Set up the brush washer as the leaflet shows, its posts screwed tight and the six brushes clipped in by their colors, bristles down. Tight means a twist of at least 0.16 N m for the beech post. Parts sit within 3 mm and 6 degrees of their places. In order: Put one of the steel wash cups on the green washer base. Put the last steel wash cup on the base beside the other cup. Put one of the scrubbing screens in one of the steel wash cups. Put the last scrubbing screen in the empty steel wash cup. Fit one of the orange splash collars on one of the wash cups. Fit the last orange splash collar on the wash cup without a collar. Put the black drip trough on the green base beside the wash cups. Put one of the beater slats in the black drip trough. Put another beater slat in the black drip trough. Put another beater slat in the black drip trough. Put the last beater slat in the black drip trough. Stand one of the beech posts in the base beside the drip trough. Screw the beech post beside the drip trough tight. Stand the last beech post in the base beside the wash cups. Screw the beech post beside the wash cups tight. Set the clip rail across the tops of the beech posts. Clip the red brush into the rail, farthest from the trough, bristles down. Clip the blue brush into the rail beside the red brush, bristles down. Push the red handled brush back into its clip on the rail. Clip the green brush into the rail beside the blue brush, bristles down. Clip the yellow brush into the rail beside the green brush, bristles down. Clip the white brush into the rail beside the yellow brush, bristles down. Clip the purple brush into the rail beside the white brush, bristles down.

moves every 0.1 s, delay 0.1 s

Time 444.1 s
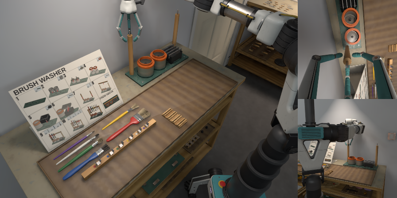C546 R474651503498600496519497402037t500475700i522513699m478513700e564595493

R501499498501458500500
R502499498501458500500
R502498499501458500500
R502498499500458500500
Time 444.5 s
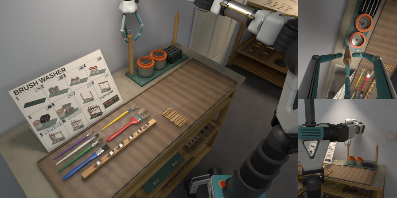C546 R475651502500600496561497421037t500475700i522513699m478513700e564595493

R502498499500458500500
R501499498500458500500
R501499498500458500500
R501498499500458500500
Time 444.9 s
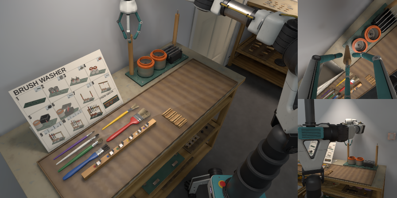C546 R475651501502600496590497457037t500475700i522513699m478513700e564595493

R502498499500459500500
R501498499500458500500
R501499498500458500500
R501498499500458500500
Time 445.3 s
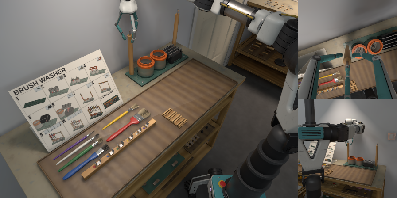C546 R476651501503600497600497502037t500475700i522513699m478513700e564594493

R502498499500465500500
R502498499500478500500
hold
hold
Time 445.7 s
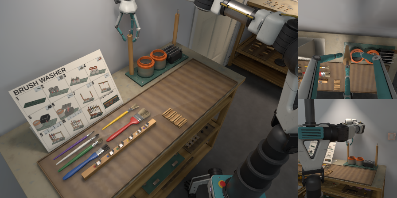C546 R477651502504600498593496537037t500475700i522513699m478513700e564594493

hold
R502499498
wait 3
Rt500504500i498499500m502498500
Rt500506500i496498500m504497500
Rt500506500m504497500
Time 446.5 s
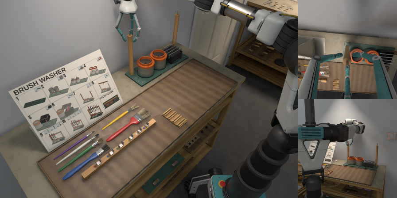C546 R477651502505600498593496538036t500476700i521513699m479513700e564594493

Rt500506500i496497500m504497500
Rt500506500i496497500m504497500
Rt500501499m504498500
Rt500500499i496498500m501500500
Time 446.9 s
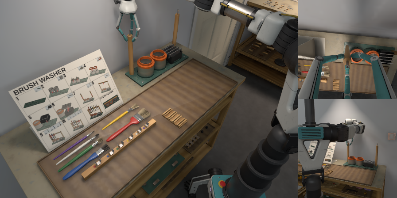C546 R477651502504600498593496538024t500482700i516509699m484509700e564594493

Rt500506498i495497498m505497498
Rt500512497i490495496m510494496
hold
Ri491495497
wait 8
Rm510494496
Rt500511497i489494496m512493496
Rt500513496i488493495m513492495
Ri487492495m514492495
hold
hold
hold
R501498498500508500500
R501498498500524500500
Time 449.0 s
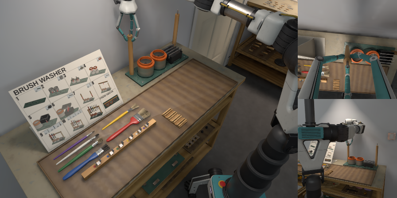C546 R477652502504600498593496538020t500484699i515508699m486509699e565594493

R502498498500540500500
R502498499500550501500t500509497i491495497m509493497
R502498499501553501500
R502498499501554500500
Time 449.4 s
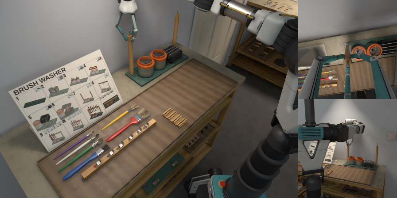C546 R476652501504600497600497505021t500484699i515508699m486509699e564595493

R502498499500554500500
R501498498500554500500
R502498498500554500500
R502498498500554500500
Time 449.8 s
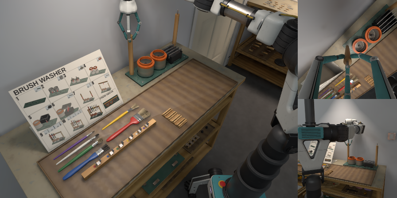C546 R475652502501600496585497448021t500484699i515509699m485509699e564595493

R502498498500554500500
R502498499500554500500
R502498499500554500500
R502498499500554500500
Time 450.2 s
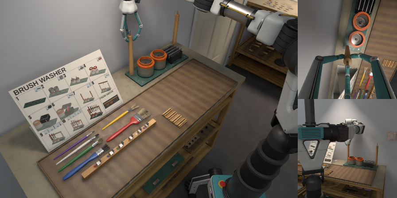C546 R474652502498600496541497409021t500484699i515509699m485509699e564595493

R502498498500554500500
R502498498501554501500
R502498498501554500500
R502498498500555500500
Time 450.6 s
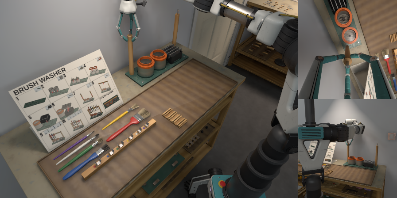C546 R474652504496600497483497402021t500484699i515509699m485509699e564596493

R502498499500555500500
R501498499500554501500
R502498498500554501500
R502498498500545501500
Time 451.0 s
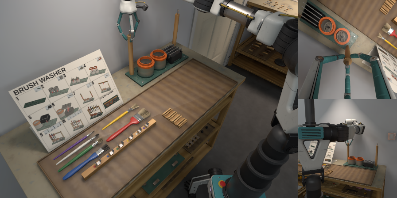C546 R475652505496600500430497428021t500484699i515509699m485509699e564596493

R502498498500530500500
hold
hold
hold
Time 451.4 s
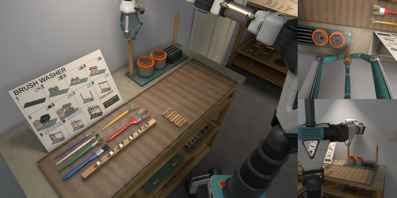C546 R475652505496600502408497461021t500484699i515509699m485509699e564596493

hold
Rt500506498i493496497m507495497
Rt500502499i497499499m503498499
Rt500499500i501500500m499500500
Rt500499500i501501500m499501500
Rt500498500i502501500m498501500
Rt500498500i502501500m498501500
Rt500494500i505503500m495502500
Rt500494500m495502500
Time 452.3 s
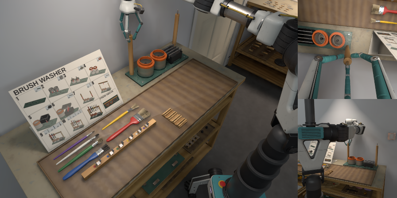C546 R475652505496600502408497462027t500481699i518510699m483511700e564596493

R502499499
Rt500498500
hold
hold
hold
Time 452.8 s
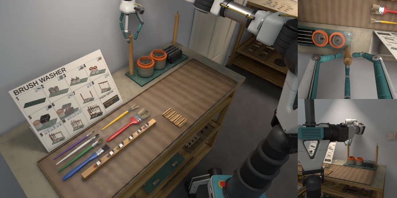C546 R475652505496600502408497462038t500475699i522513699m478513700e564596493

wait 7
R501498498500493500500
R501498498500481500500
R501498498500469500500
R501498498500462500500
R502498498500459500500
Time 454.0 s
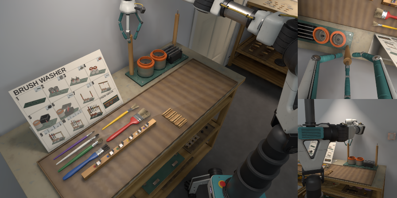C546 R475652505496600501415497448038t500475699i522513699m478513700e564596493

R502499498500458500500
R502499498500458500500
R501499499500458500500
R501498499500458500500
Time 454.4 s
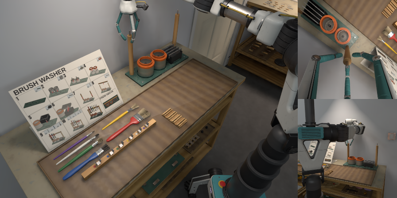C546 R474652504496600499446497416038t500475699i522513699m478513700e564596493

R501498499501458500500
R502498498501458500500
R502498498500458500500
R502499499500458500500
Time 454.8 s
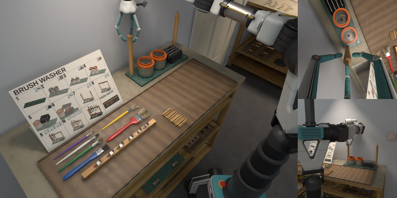C546 R474652503496600498490497401038t500475699i522513699m478513700e564596493

R501499499500458500500
R501499499500458500500
R502498499500458500500
R502498498500458500500
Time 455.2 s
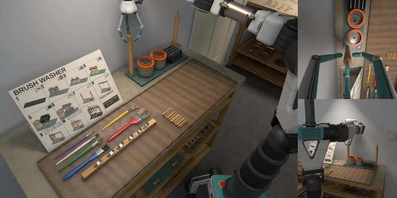C546 R474652503498600496536497407038t500475699i522513699m478513700e564596493

R502498498500458500500
R502498498500458500500
R502498499500458500500
R502498499500458500500
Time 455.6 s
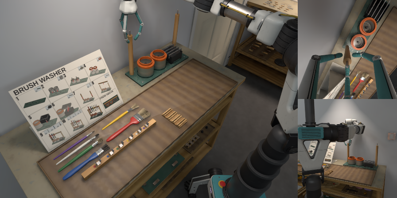C546 R475652502500600495574497433038t500475699i522513699m478513700e564595493

R501498499500458500500
R501499498500458500500
R501499498500458500500
R501498498500458501500
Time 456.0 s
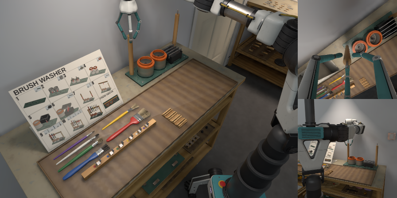C546 R476652501503600496596496473038t500475699i522513699m478513700e564595493

R502498498500458501500
R502498498500459500500
R502498498500466500500
R501498499500478500500
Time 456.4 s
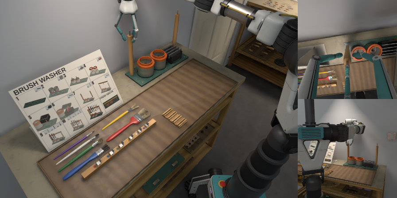C546 R477652501504600497598497519038t500475699i522513699m478513700e565595493

hold
hold
hold
hold
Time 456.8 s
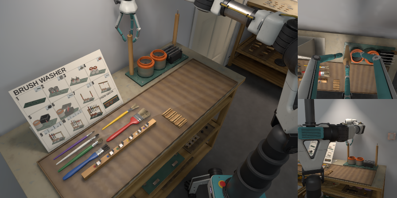C546 R477652502504600498593497537038t500475699i522513699m478513700e564595493

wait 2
Rt500505500i496498500m504497500
hold
Rt500505500m504497500
Rt500505500i496498500m505498500
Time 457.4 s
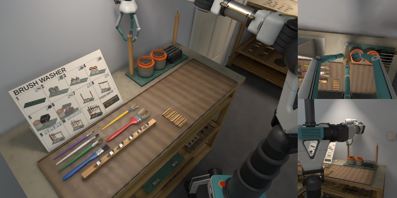C546 R477652502504600498593497537029t500479699i518511699m482510700e564595493

Rt500505500i496498500m505498500
Rt500505500i496498500m505498500
R502499498t500499500i496498501m500500499
Rt500504499i496498499m505497498
Rt500508497i491495496m510493496
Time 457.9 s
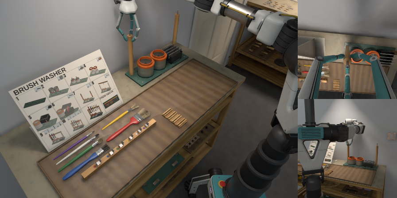C546 R477651502504600498593497537023t500482700i515509700m484510700e564595493

Rt500509497i491495496m511493496
hold
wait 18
R501498499500508500500
R501498499500524500500
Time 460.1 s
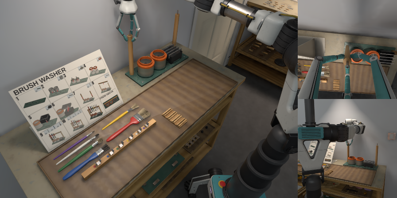C546 R477652502504600498593497537021t500483699i515508699m486509699e565595493

R501498498500540500500
R502498498500550500500
R502498498501553500500
R502498499501554500500
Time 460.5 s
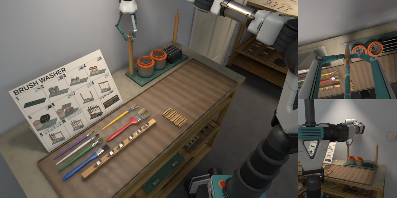C546 R476652501503600496600497497021t500483699i515508699m486509699e564595493

R502498499500554500500
R502498499500554501500
R502498499500554501500
R502498499500554500500
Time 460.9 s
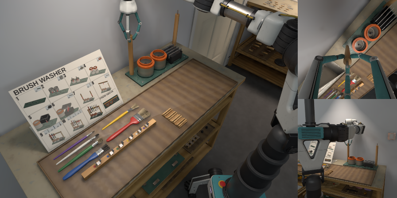C546 R475652502500600495581497442021t500483699i515508699m486509699e564596493

R502498499500554500500
R501498499500554500500
R502498499500554500500
R502498499500555500500
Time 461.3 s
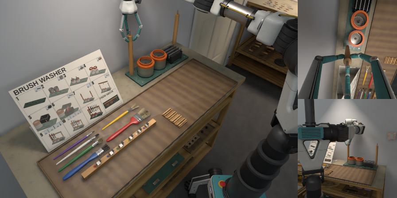C546 R474652503498600496534497406021t500483699i515509699m486510699e564596493

R502498498500555500500
R502498498500554500500
R502498498500554500500
R502498499500554500500
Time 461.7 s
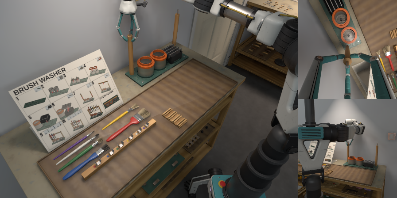C546 R474652504496600498475497403021t500483699i515508699m486510699e564596493

R502498499500554500500
R502498499501554500500
R502498499501554500500
R502498499500545500500
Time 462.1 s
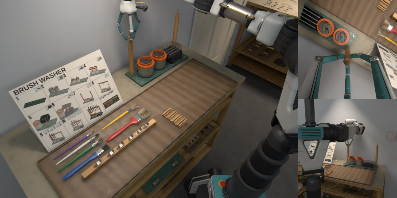C546 R475652505496600501425497434021t500483699i515509699m486510699e564597493

R502498499500530501500i490496497m509492497
hold
hold
R502498499500501500500
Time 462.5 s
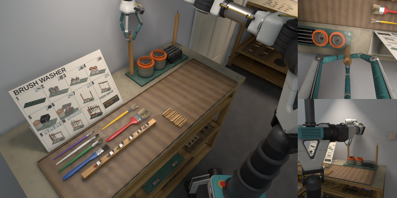C546 R475652505496600502408497462021t500483699i515509699m486510699e564597493

Rt500508498i488494496m511491496
Rt500507498i490495496m509492496
Rt500506498i492496497m507493497
Rt500502499i497499499m502498499
Rt500499500i501500500m499500500
Rt500498500i501501500m499501500
Rt500498500i501501500m498501500
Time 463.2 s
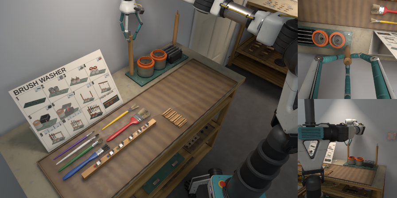C546 R475652506496600502407497462024t500483699i517510699m485510700e564597493

Rt500497500i502501500m498501500
Rt500495500i505502500m495502500
Rt500494500i505502500m495502500
Ri503502500
hold
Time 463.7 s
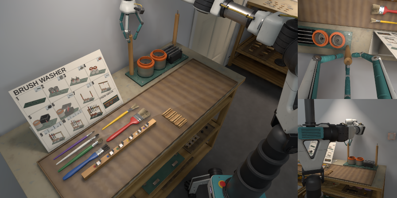C546 R475652506496600502407497462034t500477699i521512700m480512700e564597493

Rm499500500
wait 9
R502499498500493500500
R501499498500481500500
R501499498500469500500
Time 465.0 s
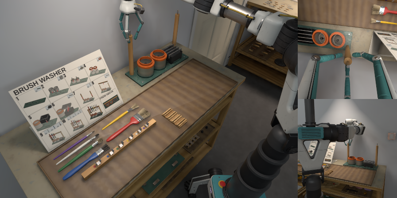C546 R475652505496600502409497459038t500475699i522513700m478513700e564597493

R501498498500462500500
R502498498500459500500
R502498498500458500500
R502498498500458500500
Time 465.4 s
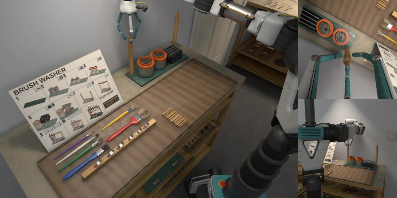C546 R475652505495600500432497426038t500475699i522513700m478513700e564597493

R501498499500458500500
R501498499500458500500
R501499499500458500500
R502499498500458501500
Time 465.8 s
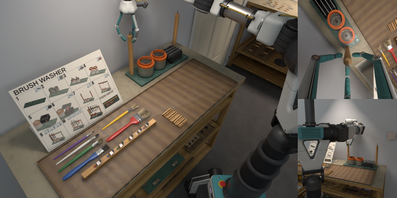C546 R474652504496600498473497404038t500475699i522513700m478513700e564597493

R502498498500458501500
R502498498500458500500
R501498498501458500500
R501498498501458500500
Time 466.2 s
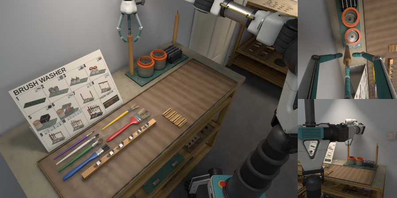C546 R474652503497600496519496402038t500475699i522513700m478513700e564596493

R501498498500458500500
R502498499500458500500
R502499499500458500500
R501499498500458500500
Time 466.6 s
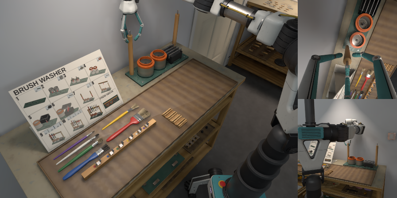C546 R475652502499600495561497421038t500475699i522513700m478513700e564596493

R502499498500458500500
R502498498500459500500
R502498498500458500500
R501498499500458500500
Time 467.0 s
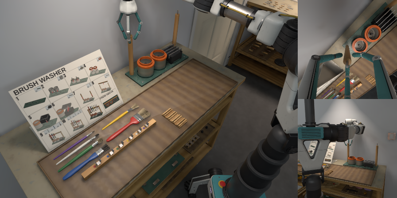C546 R476652501502600496590497456038t500475699i522513700m478513700e564596493

R501498499500458500500
R501499499500458500500
R502499499500458500500
R502499499500458500500
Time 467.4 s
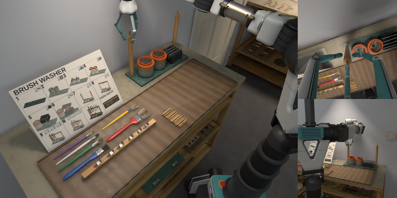C546 R476652501504600497600496501038t500475699i522513700m478513700e564596493

R502498499500465500500
hold
R502498498500490500500
hold
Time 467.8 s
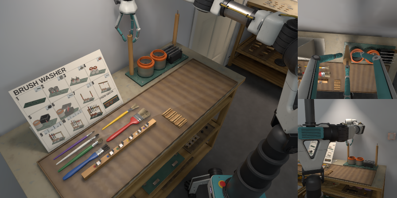C546 R477652502505600498593496536038t500475699i522513700m478513700e564596493

hold
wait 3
Rt500504500i496497500m504497500
hold
Rt500504500i496497500m504497500
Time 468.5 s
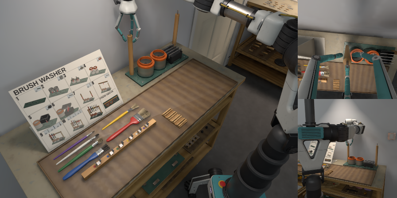C546 R477652502505600498593496537033t500477699i520512700m480512700e564596493

Rt500504501i496498500m505498500
Rt500504500i496498500m505498500
Rt500504500i496498500m505498500
Rt500501500i499499500m501499500
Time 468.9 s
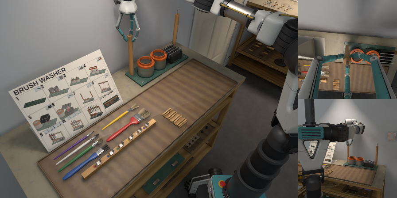C546 R477652502505600498593496537023t500482700i516509700m485509700e564596493

Rt500505498i494497497m506496497
Rt500510497i488494495m512493495
Rt500512496i485492494m514491494
Ri486492495
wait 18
R501498499500509501500
R501498499501525501500
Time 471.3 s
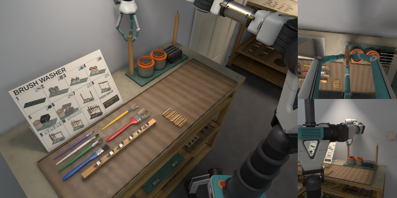C546 R477652502505600498593496537021t500483699i515508699m486509699e564596493

R502498499501540501500
R502498499500549500500
R501498499500553500500
R501498499500554500500
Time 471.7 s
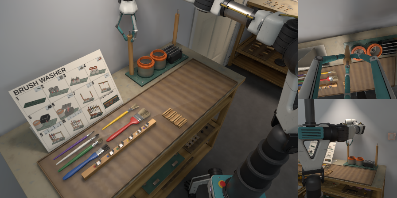C546 R477652501503600497600497504021t500483699i515508699m486509699e564596493

R502498498500554500500
R502498498500554500500
R502498498500554500500
R502498498500554500500
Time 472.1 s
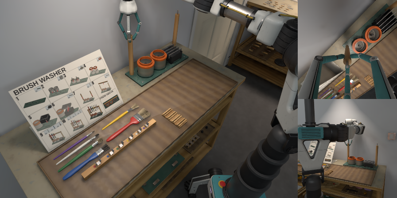C546 R475652501501600495585497448020t500483699i515508699m486509699e564596493

R502498499500554500500
R502498499500554501500
R502498499501554501500
R502498499501554500500
